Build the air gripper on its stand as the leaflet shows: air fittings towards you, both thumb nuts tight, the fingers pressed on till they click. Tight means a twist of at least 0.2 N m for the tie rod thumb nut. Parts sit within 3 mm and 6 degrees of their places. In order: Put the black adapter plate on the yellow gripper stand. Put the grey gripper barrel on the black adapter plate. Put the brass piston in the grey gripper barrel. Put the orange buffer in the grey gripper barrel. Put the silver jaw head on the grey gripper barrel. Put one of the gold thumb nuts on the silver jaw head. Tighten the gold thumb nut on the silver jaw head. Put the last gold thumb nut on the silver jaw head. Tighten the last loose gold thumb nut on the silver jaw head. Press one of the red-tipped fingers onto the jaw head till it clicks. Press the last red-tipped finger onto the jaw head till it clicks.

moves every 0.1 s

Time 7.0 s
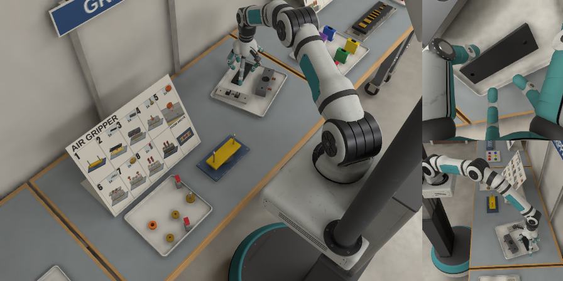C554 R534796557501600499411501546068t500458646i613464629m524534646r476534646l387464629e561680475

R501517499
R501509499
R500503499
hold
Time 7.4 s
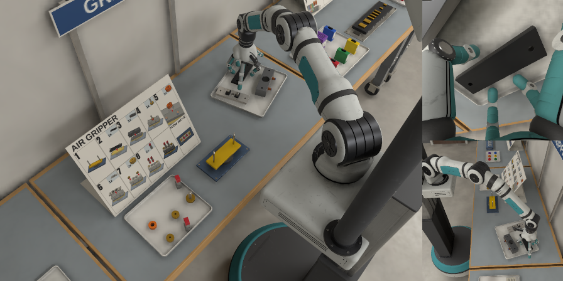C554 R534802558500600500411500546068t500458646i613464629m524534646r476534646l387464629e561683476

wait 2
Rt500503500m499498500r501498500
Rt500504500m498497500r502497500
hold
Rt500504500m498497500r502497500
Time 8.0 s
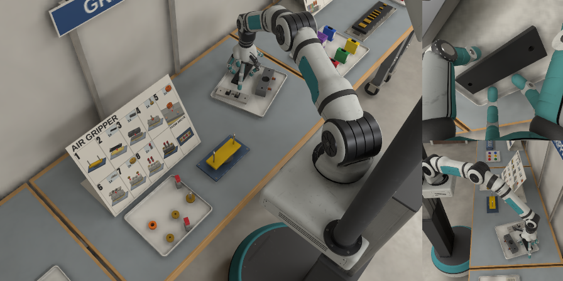C554 R534802558500600500411500546062t500462646i613464629m523532646r477532646l387464629e561683476

Rt500504500m498497500r502497500
Rt500504500m498497500r502497500
Rt500504500m498497500r502497500
Rt500504500m498497500r502497500
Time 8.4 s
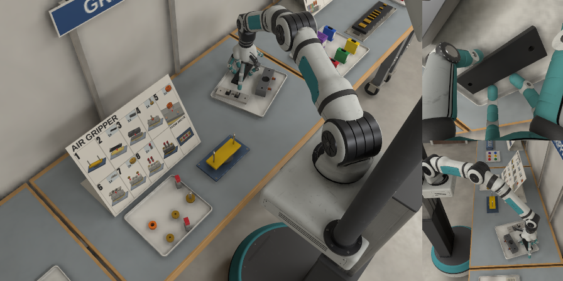C554 R534802558500600500411500546054t500466646i613464629m521529646r479529646l387464629e561683476

Rt500504500m498497500r502497500
Rt500504500m498497500r502497500
Rt500501500m498497500r502497500
Rt500504499m498498499r502498499
Rt500512495i496501504m494491496r506491496l504501504
Rt500521489i494502505m490485492r510485492l506502505
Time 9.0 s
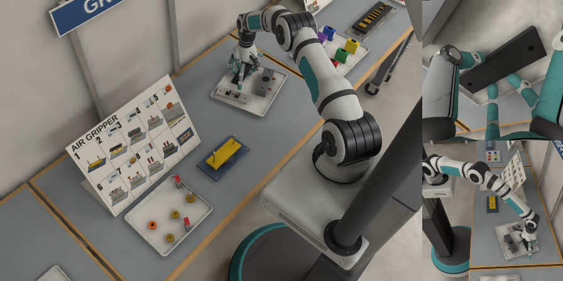C554 R534802558500600500411500546046t500470646i612464630m518526646r482526646l388464630e561683476

Rt500522488i494502505m489484491r511484491l506502505
Rt500523488i494502505m490484492r510484492l506502505
Rt500521489i494502505m494486494r506485494l506502505
Ri494502505m495484494r504484494l506502505
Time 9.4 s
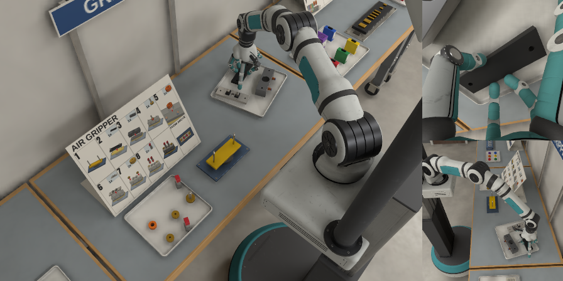C554 R534801558499600500411499546040t500472645i605466636m514524644r486524645l395466636e561683476

Rt500521489i494502504m496484493l506502504
R500498497
R500493495i497501502m497483493r503483493l503501502
R498485488i495501503l505501503
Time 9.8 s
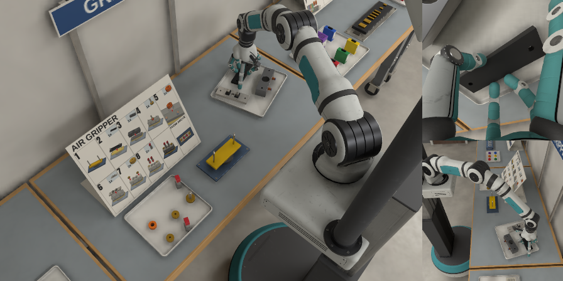C554 R534801557500600500411499546040t500472645i599468640m514524645r486524645l401468640e561681475

R495475476500501500500i494502503m498482493r502482492l506502503
R493470462500503500500i496501502l504501502
R491470450500504500500i497501501r501482492l503501501
R489474443499504500500i496501502m499482492r501481492l504501502
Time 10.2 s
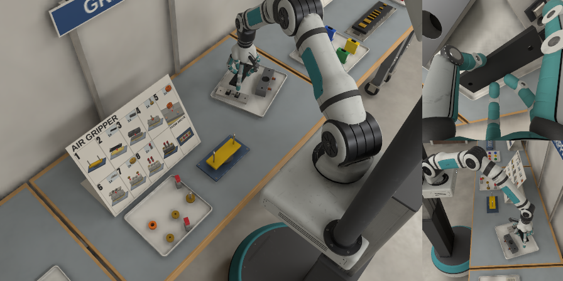C554 R531790543499600501413499549039t500472645i594470643m514524645r486524645l406470643e559662468

R488478440499504500500
R488481439499504500500t500522489i496501502m500481493r500481493l504501502
R488484438499504499500
R488487438499505499500m501481493r499481493
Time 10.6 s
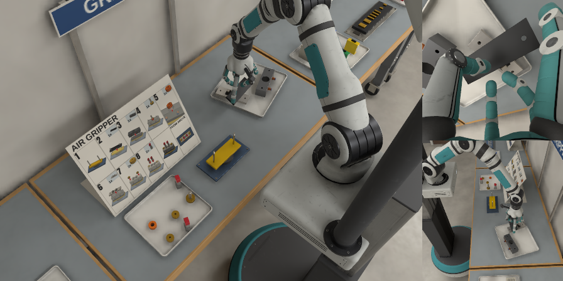C554 R527782520500600501416499554025t500482641i590471645m515517643r485517643l410471645e556643455

R488489438499505500500t500506499m490496497r510496497
R488489438499504501500t500482512i524493484m501514508r499514508l476493484
R504502516500499500500t500485512m500512508r500512508
Rt500491509m502507507r498507507
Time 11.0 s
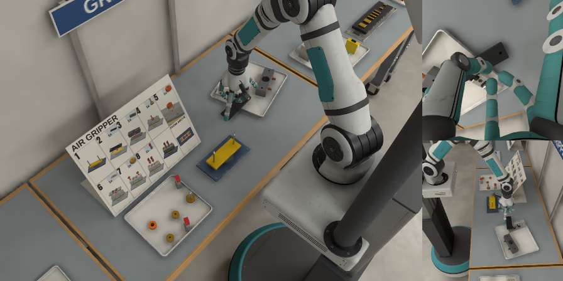C554 R523778501500600502418499558022t500481645i606466636m512515644r488515644l395466636e555636447

R508506526t500504502m499500502
Rt500509500m497497500r503497500l498499498
Rt500511500m497496500r503496500
Rm497496500r503496500
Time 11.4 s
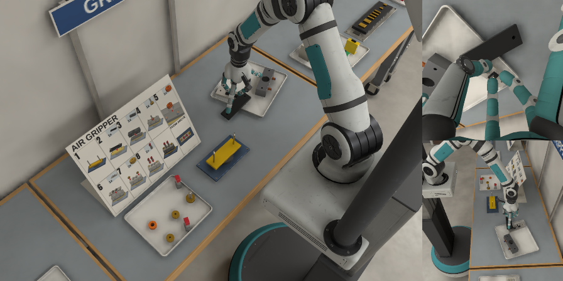C554 R524780507500600501418500557017t500488647i613464629m511515647r489515647l387464630e556638450

Rt500504500m498498500
R500501500501501500500t500491499m501501500r499501500
R500504498502502499500t500486500m504505500r496505500
R499507496503503498500t500485500m506508500r494508500
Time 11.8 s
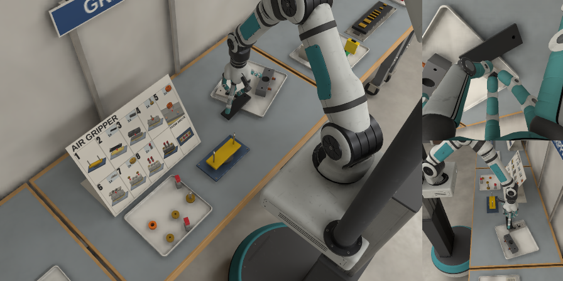C554 R524781507500600502419499558014t500488647i613464629m510513647r490513647l387464630e555639450

R498510495504504498500t500486500m507510500r493510500
R498513494505505498500t500488500m507510500r493510500
R498514494506505497500t500488500m507510500r493510500
R498513495506505497500t500488500m507510500r493510500
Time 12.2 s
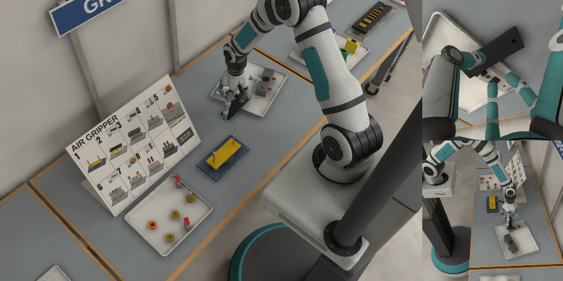C554 R523786505505599509423498563046t500469647i613464629m518525646r482525647l387464630e551641450

R497512495506505497500t500489500m507509500r493509500
R498511495505504498500t500493500
R499508496504503499500
R500504497502502499500
